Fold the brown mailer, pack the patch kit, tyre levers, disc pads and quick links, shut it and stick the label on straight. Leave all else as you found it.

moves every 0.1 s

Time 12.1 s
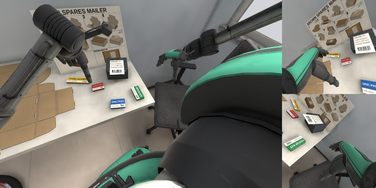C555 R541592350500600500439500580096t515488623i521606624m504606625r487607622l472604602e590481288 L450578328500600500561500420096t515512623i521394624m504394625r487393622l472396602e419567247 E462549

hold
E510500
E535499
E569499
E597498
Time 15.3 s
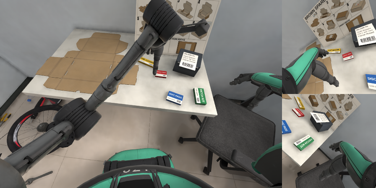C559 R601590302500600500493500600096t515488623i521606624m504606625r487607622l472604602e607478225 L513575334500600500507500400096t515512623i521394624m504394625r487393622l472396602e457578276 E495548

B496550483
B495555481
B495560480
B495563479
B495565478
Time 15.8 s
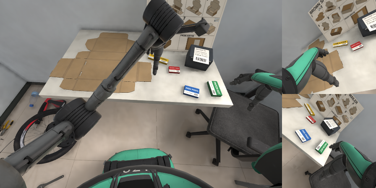C559 R601590302500600500493500600096t515488623i521606624m504606625r487607622l472604602e609478225 L513575334500600500507500400096t515512623i521394624m504394625r487393622l472396602e458578276 E495548

B494566478
B494566478
B495564479
B495561480
B495557481
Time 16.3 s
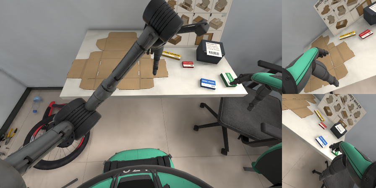C559 R601590302500600500493500600096t515488623i521606624m504606625r487607622l472604602e609478225 L513575334500600500507500400096t515512623i521394624m504394625r487393622l472396602e458578276 E495548

B496551483
B496545485
B496538487
B497530490
B498521493
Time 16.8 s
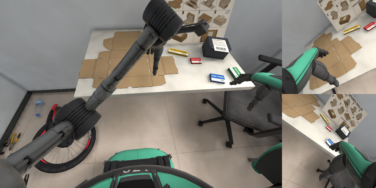C559 R601589303500600500493500600096t515488623i521606624m504606625r487607622l472604602e607478224 L513575334501600500507500400096t515512623i521394624m504394625r487393622l472396602e457578276 E495548

B499512496
R502501501
hold
hold
hold
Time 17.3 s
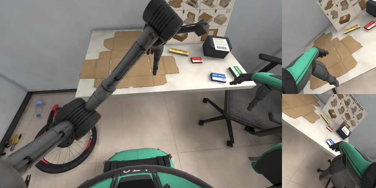C559 R600590303500600500493500600096t515488623i521606624m504606625r487607622l472604602e605478224 L513575333500600500507500400096t515512623i521394624m504394625r487393622l472396602e455578276 E495548

hold
hold
R501500502
R502501507501500499500
R502501512502500498500
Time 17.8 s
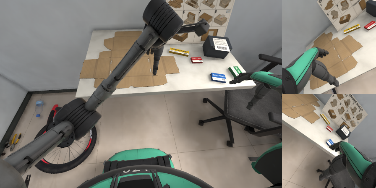C559 R601590304501600501493499600096t515488623i521606624m504606625r487607622l472604602e606479224 L513575334500600500507500400096t515512623i521394624m504394625r487393622l472396602e455578276 E495548

R503500517503501497500
R504500522503501496500e518522499
R504499528504501496500e521528501
R503498532504502496500e523533503
R503497535504502495500e523538505
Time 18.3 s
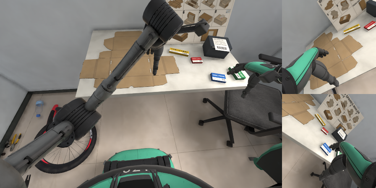C559 R603590319508599506496494600096t515488623i521606624m504606625r487607622l472604602e616491225 L513575334500600500507500400096t515512623i521394624m504394625r487393622l472396602e455578276 E495548

R501495537504503495500e522543508
R498493539504504496500e520547512
R495490540503504497500e517548517
R492489538501504498500e513549521
R488487536500504499500e508549525
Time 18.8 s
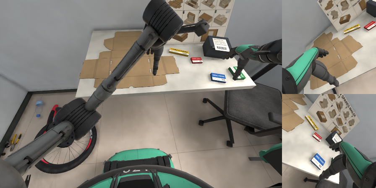C559 R602586339514599509502491600096t515488623i521606624m504606625r487607622l472604602e625515232 L513575334500600500507500400096t515512623i521394624m504394625r487393622l472396602e455578276 E495548

R484486533499503500500
R481485529497502501500
R478485524495501502500
R474485520494500503500
R472485516494499504500
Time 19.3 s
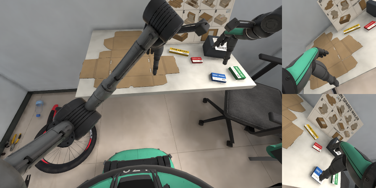C559 R590578352509600500504499600096t515488623i521606624m504606625r487607622l472604602e624539250 L513575333500600500507500400096t515512623i521394624m504394625r487393622l472396602e455578276 E495548

R472484513493497504500
R473485509493496504500
R473486505493496504500e481516529
R476488502493496503500e482515524
R480490501494496503500e484511521
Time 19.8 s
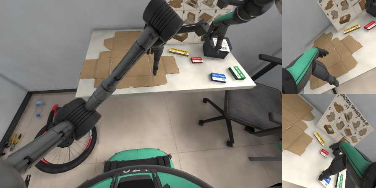C559 R577571355503599488497512599096t515488623i521606624m504606625r487607622l472604602e614549266 L513575333500600500507500400096t515512623i521394624m504394625r487393622l472396602e455578276 E495548

R484491501496496502500e487507516
R488494500497497501500e490505511
R493496499
R498499499
hold
hold
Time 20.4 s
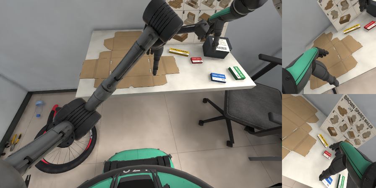C559 R572569355502599485493515599096t515488623i521606624m504606625r487607622l472604602e610551271 L513575334500600500507500400096t515512623i521394624m504394625r487393622l472396602e455578276 E495548

R498501501 L496500502
R488508508 L476503511499500500500e473495509
R476517515 L455506521497500500500e447487515
R469522518 L442507526496500499500e435480514
R469521518500499500500 L440506526496500499500e436477508
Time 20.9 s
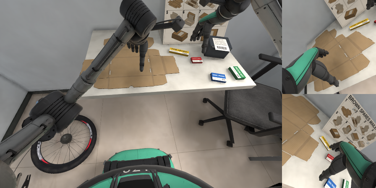C559 R564575360502599484493516599096t515488623i521606624m504606625r487607622l472604602e605554276 L497578341500600496507496400096t515512623i521394624m504394625r487393622l472396602e437573280 E495548

R470521517 L442507524496500499500e448484500
R471521517 L444508524496500499500e462493493
R471521518 L444510525497500500500
R471521518 L443512525497499500500
R471521517 L443514525
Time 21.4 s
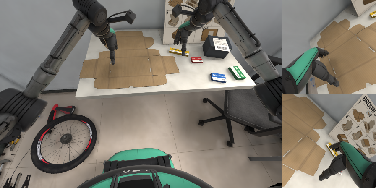C559 R549586370501599484492516598096t515488623i521606624m504606625r487607622l472604602e593559284 L468583354501599489507489401096t515512623i521394624m504394625r487393622l472396602e417569278 E495548

R472520515 L443516525498500500500
R477522512 L443517525498500500500
R484524508 L445518524498500500500
R492526503 L452521520498500500500
R497525499 L461524515
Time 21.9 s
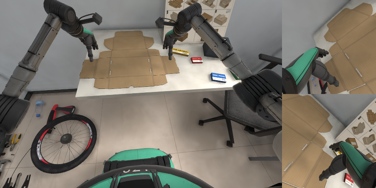C559 R539598376502599484493516598096t515488623i521606624m504606625r487607622l472604602e583562288 L439592367501599484507484401096t515512623i521394624m504394625r487393622l472396602e409566275 E495548

R500521498 L477529508
R500515499 L491531501
R500511499 L499527498
R500509499 L501519499
L501510500
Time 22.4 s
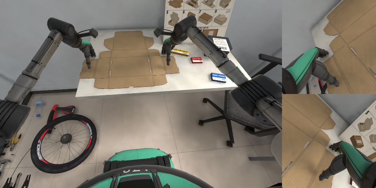C559 R538606376501599485493515599096t515488623i521606624m504606625r487607622l472604602e583565286 L433606369501599485507484401096t515512623i521394624m504394625r487393622l472396602e409569273 E495548

R501504499
hold
hold
R501502493 L501501492
R502500485 L502500484m500498500
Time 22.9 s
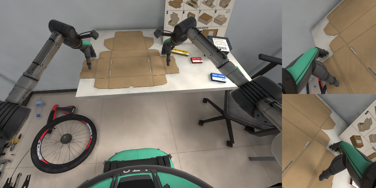C559 R539606375501599486492514599096t515488623i521606624m504608625r487607622l472604602e584566286 L433606368501599486507486401096t515512623i521394624m504393625r487393622l472396602e408570272 E495548

R503500477m500498501 L503499476
R503500472m500497501 L503499472m500501501
R502501470m500497501e519502485 L503500470m500502501
R502501470 L503501470
R502501470m500497501 L503501469
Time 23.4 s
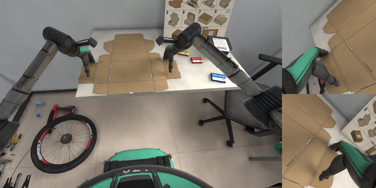C559 R540606362502599486493514599096t515488623i521606624m504607625r487607622l472604602e593568278 L434606354501599486507486401096t515512623i521394624m504392625r487393622l472396602e401574262 E495548

R502501469m500497501 L503501469m500502500
R503501469 L503501469m501503500
R503501469 L503500469
R503501470m500497501 L502500470
R503501471 L502500471
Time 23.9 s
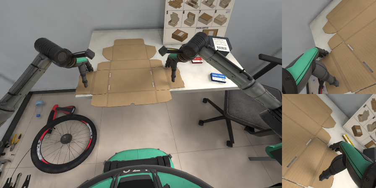C559 R541606346501599486493514599096t515488623i521606624m504607626r487607622l472604602e602568269 L435606338501599486507486401096t515512623i521394624m505394625r487393622l472396602e394576250 E495548

R502501476m500497500 L502500476
R502501481 L502500482m499501501
R501501490 L501500490
R501501496
hold
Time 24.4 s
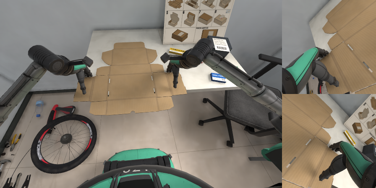C559 R541606338501599485493515599096t515488623i521606624m504606625r487607622l472604602e606567265 L436606330501599485507485401096t515512623i521394624m504394626r487393622l472396602e391575244 E495548

Lm500501500
R499499500 L500499501
R494489499501496499500 L499489506500500497500
R486479497505489498500 L496480514502500492500
R473478487511477495500m500501500 L492480527505500481500m500499500
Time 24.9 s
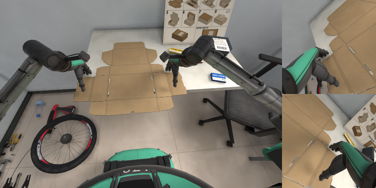C559 R539602338504599488486512598096t515488623i521606624m504604626r487607622l472604602e605567266 L435602333506599486506486401096t515512623i521394624m504395626r487393622l472396602e391575246 E495548

R461486475515466493500m500502500e503496500 L487486536508500470500
R455491468517461491500e504497498 L484490542510500463500
R455493467518459491500e502499498 L484491544512499461500
R455496468519459492500e499502499 L485492543512498461500
R455502470518459492500 L487496541512497462500
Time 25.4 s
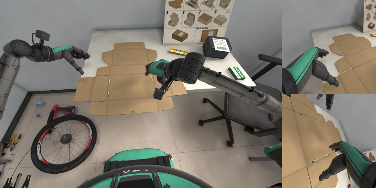C559 R517597324515595527427493567096t515488623i521606624m504606626r487607622l472604602e606566266 L431595355563577500501499400096t515512623i521394624m504394626r487393622l472396602e397579249 E495548

R455508473518460492500 L490502535511494463500
R455514476517461492500 L493508528510491463500
R457518477516463493500 L496515520508489463500
R462520481514468494500 L499519514507488466500
R477521488509480497500 L500515508504491479500
